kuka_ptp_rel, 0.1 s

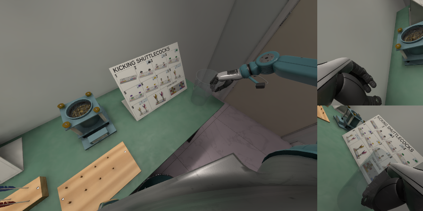R joints 112 88 -120 88 136 -50 -73, 455 -458 118, 9 11 -99, 63 77 14, 0, tips 15 41 124, 20 53 125, 5 53 126. L joints 55 80 -25 85 97 -76 -25, 493 509 253, 0 0 -100, -90 43 0, 19, tips 15 -30 125, 21 -64 126, 4 -64 125. Torso joints 266. Base. Head -19 53. Camera 155 -24 533, 57 -20 -80, -33 -95 0

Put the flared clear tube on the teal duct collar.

R: PTP_REL {A1 0.12, A2 0.10, A3 0.18, A4 0.09, A5 -0.23, A6 -0.20, A7 0.28}
L: GRIP(19.5)
